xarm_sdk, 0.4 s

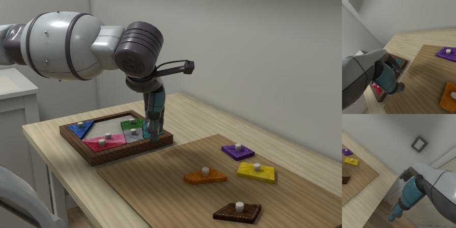R 595 -428 289, 0 0 -100, 99 -17 0, 119, tips 21 -13 152, 30 130 154, 6 130 155. L 753 128 92, 0 1 -100, -79 -62 -1, 33, tips 22 -31 153, 34 -84 154, 9 -85 154. Base. Camera 60 -452 476, 74 57 -36, 60 -80 -1
right.set_servo_cartesian([594.8, -428.4, 288.5, 180.0, 0.1, 80.1])
right.set_gripper_position(850)
right.move_thumb(21.3, -13.5, 151.9)
right.move_index(29.9, 129.6, 153.6)
right.move_middle(5.8, 130.3, 154.5)
left.set_servo_cartesian([752.9, 127.5, 91.6, -179.7, 0.2, -51.8])
left.set_gripper_position(238)
left.move_thumb(21.5, -30.9, 153.3)
left.move_index(33.9, -84.5, 154.4)
left.move_middle(9.3, -84.7, 154.1)
base.move(0.0, 0.0, 0.0)

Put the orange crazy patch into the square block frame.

right.set_servo_cartesian([594.3, -428.5, 288.9, 179.9, 0.0, 80.2])
right.move_thumb(21.3, -13.4, 152.0)
left.set_servo_cartesian([751.8, 18.4, 90.0, -179.8, 0.1, -57.8])
left.move_thumb(21.5, -30.3, 152.5)
left.move_index(33.5, -84.3, 154.4)
left.move_middle(9.2, -84.4, 154.1)
base.move(-0.1, 0.1, 0.0)
